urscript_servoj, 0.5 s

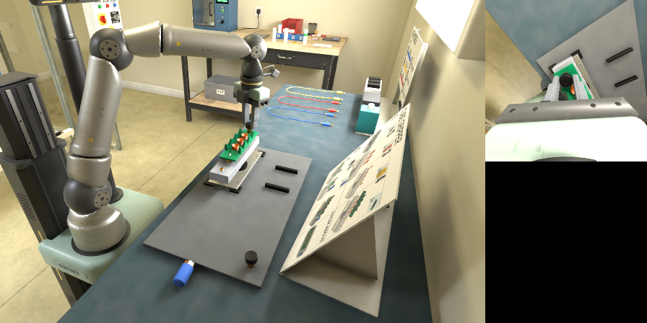R joints -85 19 -47 84 14 82 153, 364 373 125, 0 0 -100, 90 -43 0, 26. Torso joints 319. Camera 662 -438 529, -31 78 -54, 92 38 2
servoj([-1.4750, 0.3361, -0.8221, 1.4720, 0.2496, 1.4379, 2.6617])
rq_move(195)
set_torso([0.319])

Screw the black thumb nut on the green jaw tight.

servoj([-1.5036, 0.3466, -0.8648, 1.4724, 0.2661, 1.4406, 2.9155])
rq_move(223)
